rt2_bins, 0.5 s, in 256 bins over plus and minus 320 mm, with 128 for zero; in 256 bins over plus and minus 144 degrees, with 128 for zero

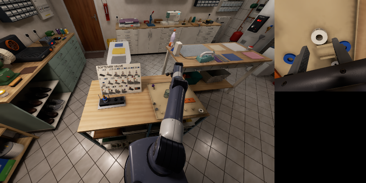R 672 -355 61, 0 -12 -99, 100 7 -1, 50. Base. Head -8 49. Camera 20 141 754, 65 -10 -75, -15 -99 0

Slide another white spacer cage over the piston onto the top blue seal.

0 128 128 127 128 128 128 140 128 128 128 128 128
